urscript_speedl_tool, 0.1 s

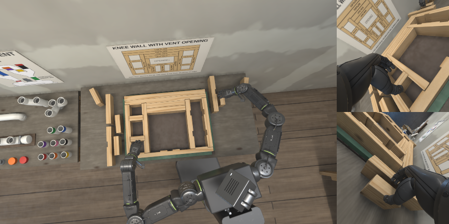R 420 1366 393, -3 100 -1, -100 -3 -7, 41, tips 13 14 104, 17 68 105, 3 68 105, -10 69 103, -23 70 91. L -193 1211 5, 1 100 0, -20 0 -98, 48, tips 13 -9 104, 18 -70 105, 3 -69 105, -10 -70 102, -23 -72 92. Base. Camera 1460, 0 98 20, 100 0 0

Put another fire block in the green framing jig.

speedl(in_tool([-0.007, 0.002, 0.032, 0.08, 0.01, 0.00]), a=5) # right
rq_move(116) # right
set_thumb([0.000, 0.000, 0.000]) # right
set_index([0.000, 0.000, 0.000]) # right
set_middle([0.000, 0.000, 0.000]) # right
set_ring([0.000, 0.000, 0.000]) # right
set_little([0.000, 0.000, 0.000]) # right
speedl(in_tool([0.000, 0.000, 0.000, 0.00, 0.00, 0.00]), a=5) # left
rq_move(102) # left
set_thumb([0.000, 0.000, 0.000]) # left
set_index([0.000, 0.000, 0.000]) # left
set_middle([0.000, 0.000, 0.000]) # left
set_ring([0.000, 0.000, 0.000]) # left
set_little([0.000, 0.000, 0.000]) # left
set_base([0.000, 0.000, 0.00])
